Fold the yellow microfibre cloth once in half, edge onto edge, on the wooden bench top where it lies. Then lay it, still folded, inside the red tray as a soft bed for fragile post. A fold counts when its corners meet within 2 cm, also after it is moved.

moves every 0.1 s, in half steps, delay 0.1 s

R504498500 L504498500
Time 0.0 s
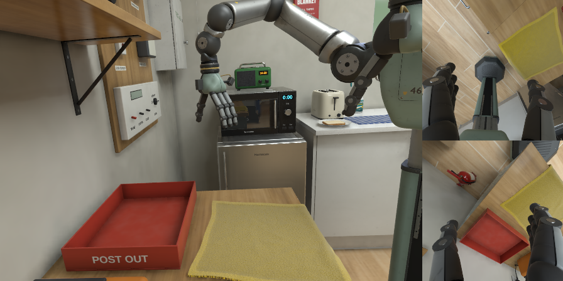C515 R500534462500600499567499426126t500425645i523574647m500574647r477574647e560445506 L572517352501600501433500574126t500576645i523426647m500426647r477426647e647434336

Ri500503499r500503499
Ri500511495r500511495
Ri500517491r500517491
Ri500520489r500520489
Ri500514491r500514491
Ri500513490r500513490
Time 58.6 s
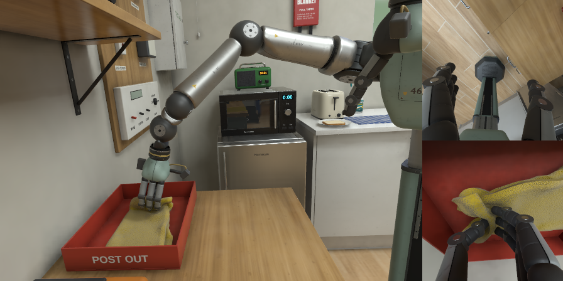C515 R450587431475597498496497400008t500486646i523507647m500511648r477509647e529474457 L572517352501600501433500574126t500576645i523426647m500426647r477426647e647434336

R509456531501502490500
R507456533501502490500
R507462537503500492500
R505462538501500492500
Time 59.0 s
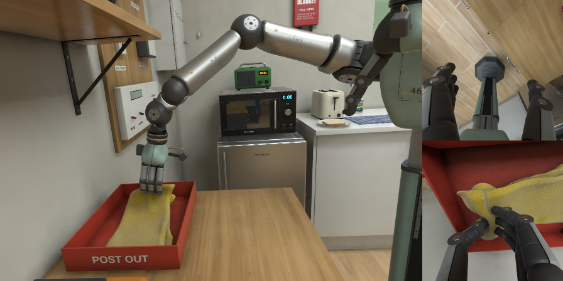C515 R451578437482598498496497400008t500485646i523507647m500511648r477509647e531470461 L572516352501600501433500574126t500576645i523426647m500426647r477426647e647434336

R507462537501500492500
R508464541501500494500
R506470544501500494500
R506478548
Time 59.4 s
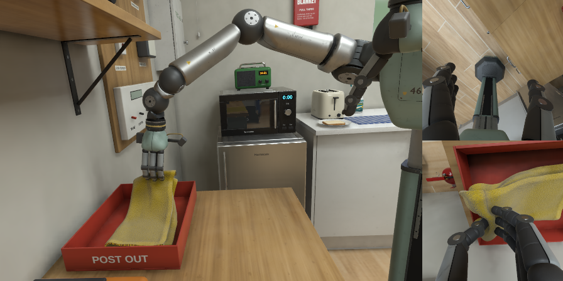C515 R452571446488599499496499400008t500485646i523507647m500511648r477509647e532466465 L572517352501600501433500574126t500576645i523426647m500426647r477426647e647434336

R506488548
R506500548
R506514542
R505524530
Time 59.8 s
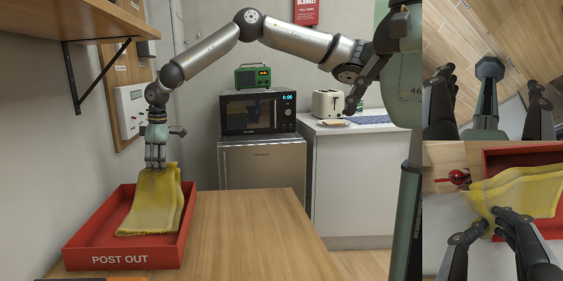C515 R452569456490599499496499400008t500485646i523507647m500511648r477509647e533464471 L572517352501600501433500574126t500576645i523426647m500426647r477426647e647434336

R505528512
R504526500
R504512496
hold
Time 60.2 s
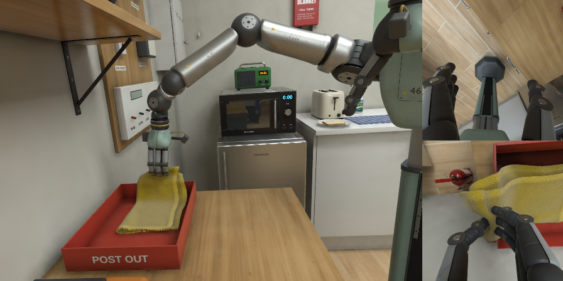C515 R452575460490599500496499400008t500485646i523507647m500511648r477509647e532468472 L572517352501600501433500574126t500576645i523426647m500426647r477426647e647434336

R504496500500500500500
hold
hold
hold
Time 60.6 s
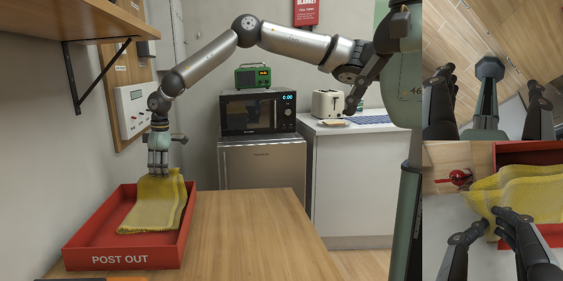C515 R452575460490599500496499400008t500485646i523507647m500511648r477509647e532468472 L572517352501600501433500574126t500576645i523426647m500426647r477426647e647434336

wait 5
Rt500503499m500495498
Rt500499499i500505500m500500499r500504500
Rt500493499i500512500m500507499r500511500
Rt500491499i500515500m500511499r500513500
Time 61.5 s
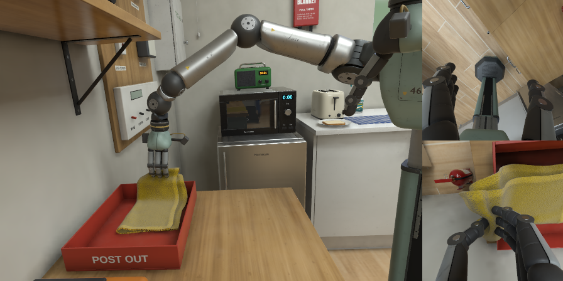C515 R452575460490599500496499400009t500484646i523509647m500512648r477510647e532468472 L572517352501600501433500574126t500576645i523426647m500426647r477426647e647434336

Rt500491499m500511499r500511500
hold
hold
Rt500499500m500501500
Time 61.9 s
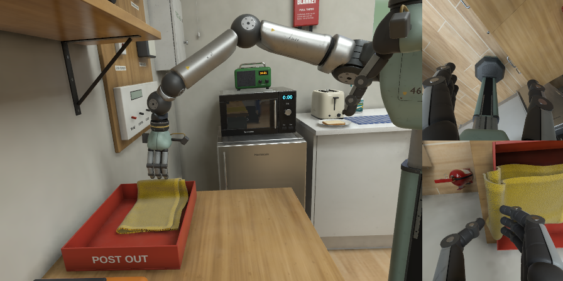C515 R452575460490599500496499400029t500476645i523522647m500523647r477522647e532468472 L572517352501600501433500574126t500576645i523426647m500426647r477426647e647434336

hold
hold
R504474496
R503450490
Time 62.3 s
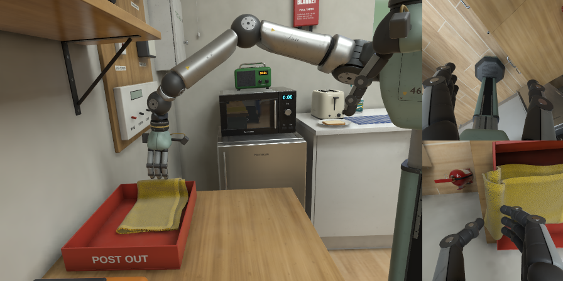C515 R452575460490599500496499400030t500475645i523522647m500523647r477523647e532468472 L572517352501600501433500574126t500576645i523426647m500426647r477426647e647434336

R508440473494500503500
R512444455488502503500
R511448443484502505500
R510456435482500506500
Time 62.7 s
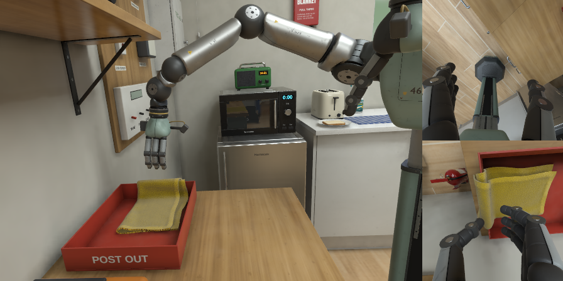C515 R453563452488599494495493400030t500475645i523523647m500523647r477523647e535461473 L572517352501600501433500574126t500576645i523426647m500426647r477426647e647434336

R510462429482500506500
R508470429482502506500
R505478425482502506500e500498498
R503486423483500508500e497502492
